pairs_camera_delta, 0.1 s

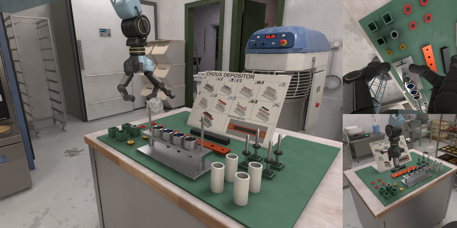R -125 -57 871, 3 96 28, 96 -10 27, 43, tips 0 -35 158, 30 124 157, 0 32 160, -30 125 157. Camera 1277, -2 -96 -28

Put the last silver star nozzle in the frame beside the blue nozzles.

position x=-26 y=+24 z=+44 rotation rx=+0.8 ry=+5.2 rz=+1.7 grip=+1 thumb thumb_x=+0 thumb_y=+0 thumb_z=+0 index index_x=+0 index_y=+1 index_z=+0 middle middle_x=+0 middle_y=+0 middle_z=+0 ring ring_x=+0 ring_y=+0 ring_z=+0
